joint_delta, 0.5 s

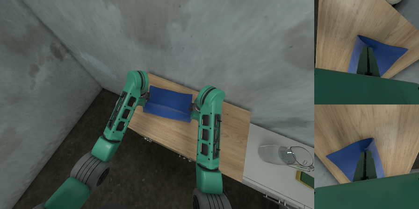R joints -12 -8 57 59 126 140 51, 483 -131 232, -1 0 -100, -100 4 1, 3. L joints -8 -13 62 59 127 139 53, 473 169 232, 0 0 -100, 99 14 0, 2. Torso joints 445. Base. Head 17 68. Camera 255 17 842, 36 11 -93, 29 -96 0

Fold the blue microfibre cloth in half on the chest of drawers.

R512712319418567401846502 L513728317408558410837498 B500500500
